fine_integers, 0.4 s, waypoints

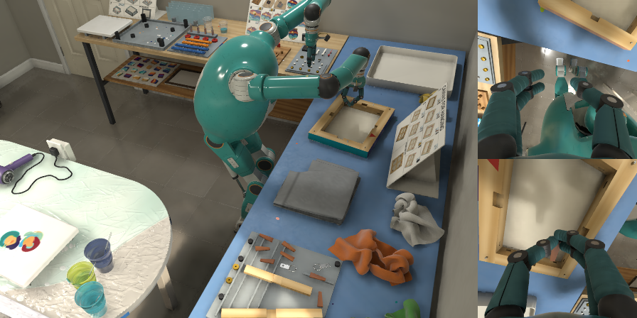R 498 4 925, -7 -3 -100, -99 -9 7, 0, tips 0 -7 145, 12 3 144, -12 10 147. L 293 138 1052, 0 1 -100, -1 -100 -1, 40, tips 0 29 146, 12 -28 147, -12 -28 147. Base. Camera 444 -1629 2027, -22 71 -67, 97 24 -7
49800,434,92520,22712,-20710,-524,0,0,-717,14460,1152,310,14445,-1151,1022,14702,29336,13769,105218,-31342,111,-70,3985,0,2908,14568,1151,-2787,14661,-1152,-2787,14661,0,0,0

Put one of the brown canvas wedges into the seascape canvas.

48894,6371,87676,23921,-19311,-386,0,0,-14,14108,1152,158,14375,-1152,115,14311,29339,13747,105217,-31349,111,-71,4037,0,2904,14573,1151,-2759,14700,-1152,-2759,14700,5,-9,-1
